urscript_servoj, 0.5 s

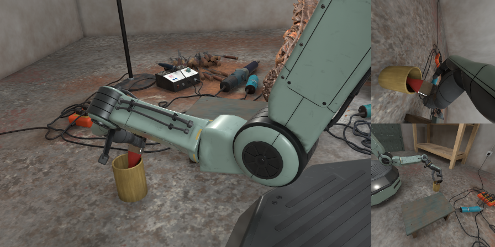R joints -21 17 78 -41 -58 -3, 712 87 169, 24 -64 -73, 94 34 0, 40, tips 20 15 149, 19 95 150, 8 52 83, -13 49 74. Torso joints 16. Camera -53 385 606, 75 -48 -45, -57 -82 -8
servoj([-0.3665, 0.3029, 1.3638, -0.7208, -1.0041, -0.0603])
rq_move(166)
set_thumb([0.020, 0.015, 0.149])
set_index([0.019, 0.095, 0.150])
set_middle([0.008, 0.052, 0.083])
set_ring([-0.013, 0.049, 0.074])
set_torso([0.016])

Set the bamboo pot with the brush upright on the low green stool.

servoj([-0.3516, 0.3018, 1.4280, -0.5185, -1.0632, -0.0980])
rq_move(170)
set_thumb([0.019, 0.016, 0.149])
set_index([0.019, 0.096, 0.150])
set_middle([0.008, 0.052, 0.089])
set_ring([-0.013, 0.049, 0.079])
